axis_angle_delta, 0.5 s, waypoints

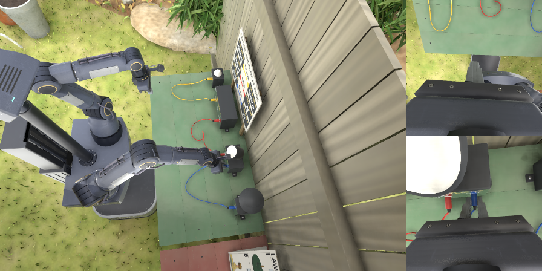R 668 -83 56, 51 2 -86, 5 -100 0, 13. L 326 222 331, 13 -1 -99, 0 -100 1, 0. Base. Camera 471 -425 1315, 8 38 -92, 100 -9 5

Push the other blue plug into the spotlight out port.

right position: -0.3 0.0 0.0; rotation: -0.05 1.00 0.02 0.2; gripper: 3.0
left position: 0.0 0.0 0.0
base: 0.0 0.0 0.0
